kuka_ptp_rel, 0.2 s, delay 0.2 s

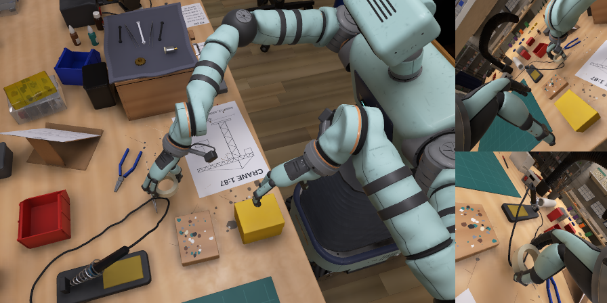R joints 121 34 -91 68 97 -64 66, 708 24 837, 0 -1 -100, 94 33 0, 52, tips 13 8 104, 18 72 105, 3 72 105. L joints 111 82 -49 129 127 -119 113, 489 189 989, 0 0 -100, -100 0 0, 81, tips 13 10 103, 18 -89 104, 3 -90 105. Torso joints 84. Camera 669 472 1602, -14 -55 -83, -96 27 -1

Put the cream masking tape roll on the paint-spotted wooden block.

R: PTP_REL {A1 0.02, A2 -6.35, A3 1.43, A4 -4.78, A5 0.21, A6 -0.14, A7 -2.68}
R: GRIP(37.0)
